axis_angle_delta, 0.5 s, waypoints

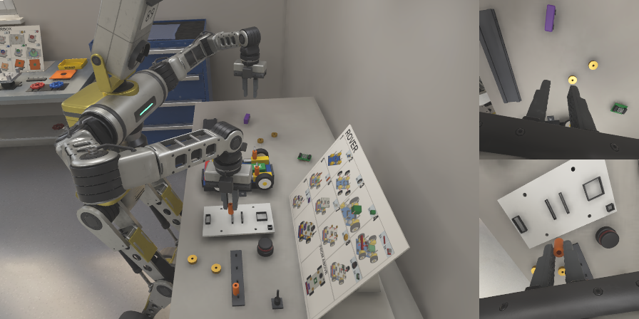R 425 -166 118, 0 -1 -100, 99 14 0, 14. L 330 360 182, 0 0 -100, 100 1 0, 26. Base. Camera 665 -789 753, -26 76 -59, 95 30 -3

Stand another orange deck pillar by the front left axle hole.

right position: -7.4 17.5 2.8; rotation: 0.00 0.00 1.00 0.5; gripper: 0.0
left position: 0.0 0.0 0.0
base: 0.0 0.0 0.0
